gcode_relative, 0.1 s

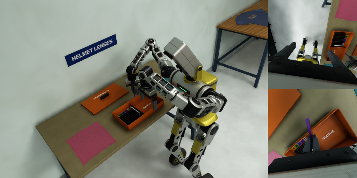R 260 -421 151, -1 -8 -100, -94 34 -1, 5. L 403 22 400, 0 0 -100, 0 -100 0, 110. Base. Camera 894 805 1215, -37 -71 -61, -84 53 -11

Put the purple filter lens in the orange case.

T1 G91 G1 X12.0 Y14.0 Z0.2 A-0.3 B0.0 C3.4 S0.0
